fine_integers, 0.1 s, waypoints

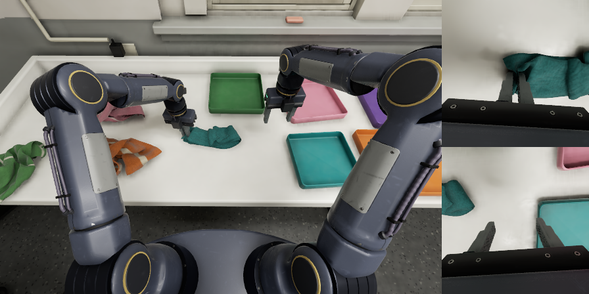R 528 -195 137, 0 0 -100, 9 -100 0, 70. L 559 142 15, -1 -8 -100, -23 -97 8, 8. Base. Head 0 56. Camera 44 0 682, 56 0 -83, 0 -100 0
52788,-19534,13694,-31379,-1441,53,6958,55920,14218,1474,30360,-3556,-23,784,0,0,0,12,9792

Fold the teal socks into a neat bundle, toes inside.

52756,-19546,13704,-31418,-1475,-9,6958,55767,14028,1271,30491,-3534,-162,808,30,-68,-3,-143,9718
